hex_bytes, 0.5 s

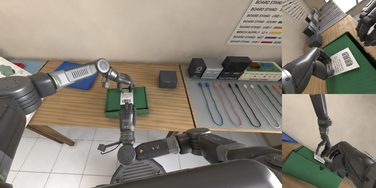R -79 518 296, -4 58 82, -3 -82 58, 15, tips 15 32 124, 21 62 125, 4 62 125, -12 63 122, -27 65 109. L -89 544 442, 0 100 1, -98 1 -20, 27, tips 15 -26 124, 21 -68 125, 4 -69 125, -13 -70 121, -28 -72 109. Base. Head -9 51. Camera 1413, 0 79 61, 100 0 0

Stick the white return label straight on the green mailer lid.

7FE7F07CE800800800D6B8008008008008008008008008008008008008008008008057FC8097FB806818AEA7F786E81D7FF7CA80B7FF7E9803800800800800800800800800800800800
